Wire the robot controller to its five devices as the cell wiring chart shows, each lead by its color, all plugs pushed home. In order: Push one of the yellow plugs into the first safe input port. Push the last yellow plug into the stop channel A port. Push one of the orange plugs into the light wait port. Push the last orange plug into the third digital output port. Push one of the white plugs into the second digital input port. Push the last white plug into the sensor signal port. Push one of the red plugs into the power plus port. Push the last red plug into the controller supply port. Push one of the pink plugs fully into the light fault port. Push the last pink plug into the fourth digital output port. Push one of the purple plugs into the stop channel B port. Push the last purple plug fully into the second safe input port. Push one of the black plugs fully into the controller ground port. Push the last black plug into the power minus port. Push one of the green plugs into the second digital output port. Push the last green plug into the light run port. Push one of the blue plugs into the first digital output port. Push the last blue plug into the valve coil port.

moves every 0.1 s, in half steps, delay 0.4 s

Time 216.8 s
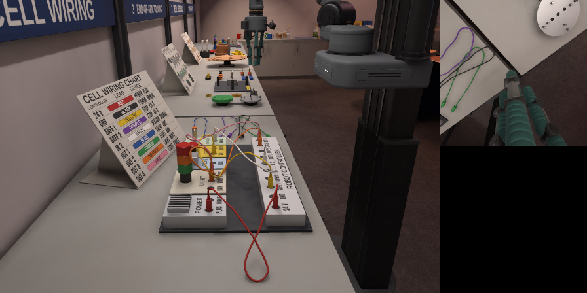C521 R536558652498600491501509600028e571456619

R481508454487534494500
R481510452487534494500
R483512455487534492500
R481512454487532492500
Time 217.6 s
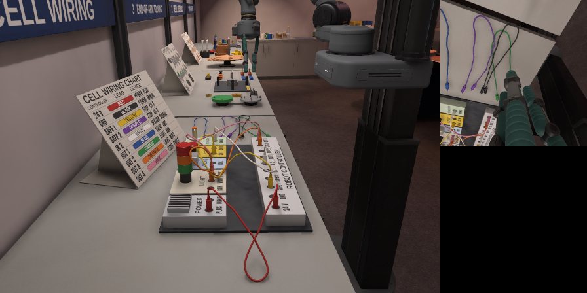C521 R527562630499596473552523582028e563457616

R480516458486532488500
R482518461488532488500
R484518459488532488500
R482518459488530486500
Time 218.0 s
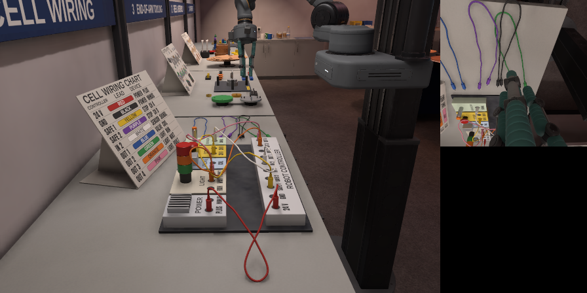C521 R523565621499593464573525564028e558459615

R482520461488530484500
R482522463488530484500e484522501
R484522463488532484500
R486522463488532484500
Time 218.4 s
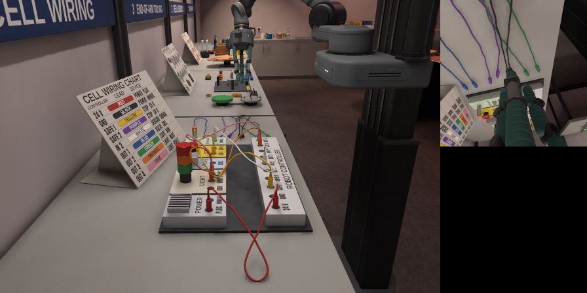C521 R519569610499589454590521539028e552463616

R483524465490530484500
R483526465491530482500
R485528467491530482500
R485530469491530482500
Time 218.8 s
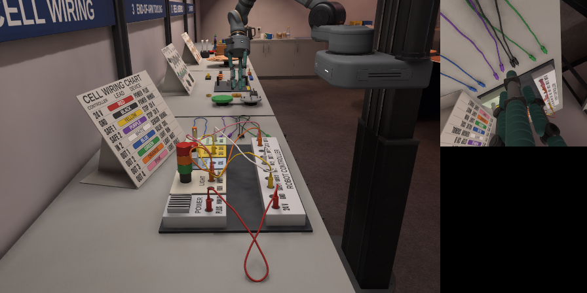C521 R515573603499585448598512518028e548467616

R485532469491530482500
R485534469493530483500
R486536471493530481500
R488540474493530481500
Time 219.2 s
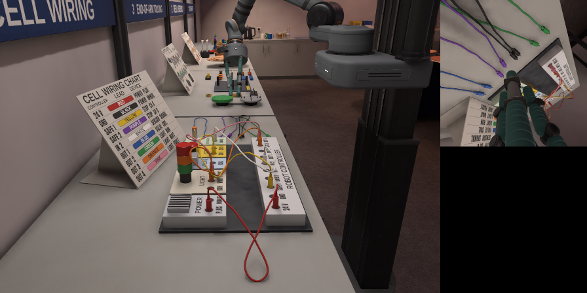C521 R512580595498581442600499494028e543472617

R487546478493528481500
R487550480495528481500
R489554482496524485500
R494552487500518490500
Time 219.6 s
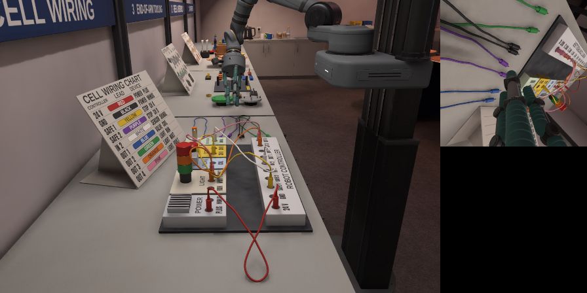C521 R508588588496578437594482472028e537479617

R497542493503510494500
R498528498502504498500
R500514500502502500500
hold
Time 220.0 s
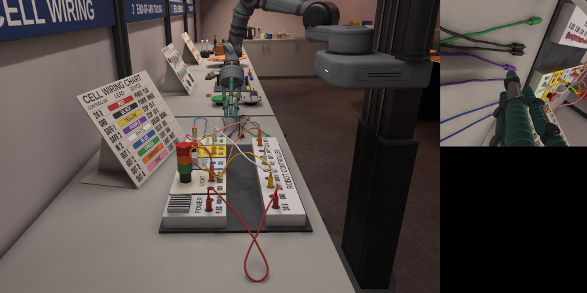C521 R506599584494575435584469456028e532489618

hold
hold
R499502496498502500500
R499504492494504501500
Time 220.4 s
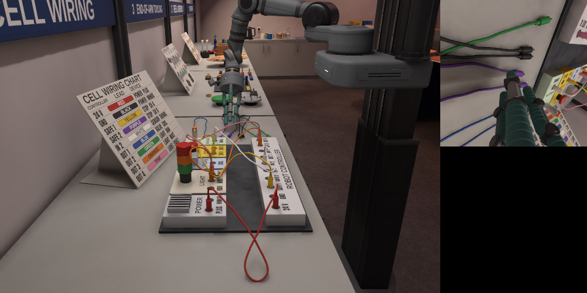C521 R506604583493576436582468453028e530494618

R498508486489506502500
R499512482488510502500
R498516473483512503500
R499518469479514505500
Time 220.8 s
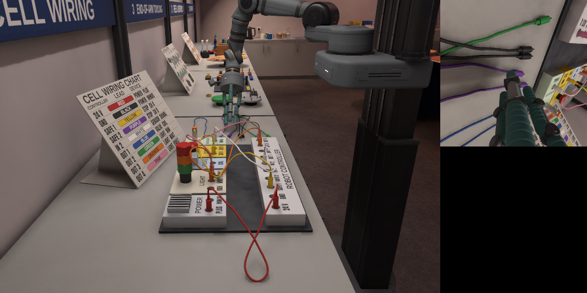C521 R506605583492576435582467452028e530494618

R499516471481514505500
R498514475483512503500
R499512480488510502500
R500510486491508503500
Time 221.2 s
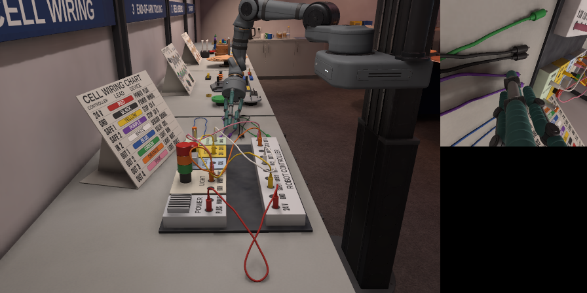C521 R505608578486568428579463450028e530500620

R499512494
R500514500
R500510500
R500510500500500500490
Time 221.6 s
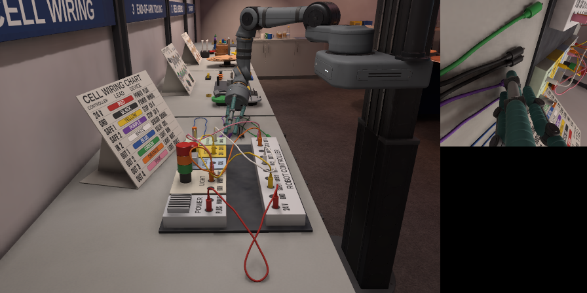C521 R505611573478559422575459448028e532509622

R500510500500500498490
R500510500502500498490
R505508497502498498493
R507506495502498498491
